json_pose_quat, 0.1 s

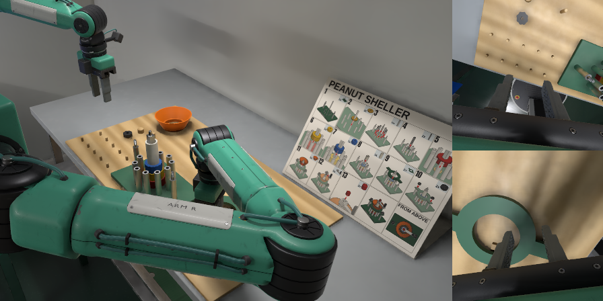R 477 -263 45, 0 -1 -100, -93 -35 0, 42. L 515 210 201, 0 0 -100, 0 -100 0, 44. Camera -71 -777 723, 63 55 -54, 66 -75 1
{"right": {"position": [0.477, -0.263, 0.045], "rotation": [0.003, 0.823, -0.568, 0.001], "gripper": 0.042}, "left": {"position": [0.515, 0.210, 0.201], "rotation": [0.001, 1.000, -0.002, 0.000], "gripper": 0.044}}

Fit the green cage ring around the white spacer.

{"right": {"position": [0.477, -0.262, 0.042], "rotation": [-0.001, 0.821, -0.572, 0.001], "gripper": 0.038}}
